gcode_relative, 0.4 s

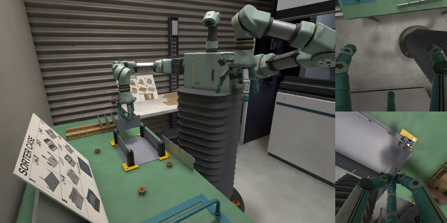R 442 -275 130, 0 4 -100, -41 -91 -4, 0, tips 0 -8 147, 6 5 146, -5 5 146. L 362 271 320, 0 0 -100, 0 -100 0, 142, tips 0 82 147, 71 -41 147, -71 -41 147. Base. Camera 1041 464 472, -75 -58 -32, -61 79 -3

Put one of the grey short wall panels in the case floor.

T1 G91 G1 X-0.6 Y0.1 Z-4.0 A0.0 B0.0 C0.0 S11.3
